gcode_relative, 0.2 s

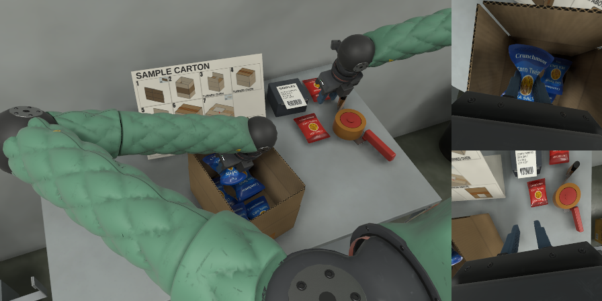R 661 -218 281, 26 0 -97, 0 -100 0, 31. L 609 122 183, 31 27 -91, 14 -96 -24, 25. Base. Camera 22 385 1110, 55 -25 -80, -39 -92 2

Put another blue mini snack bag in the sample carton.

T2 G91 G1 X2.1 Y2.0 Z-37.9 A0.0 B0.0 C0.0 S24.1
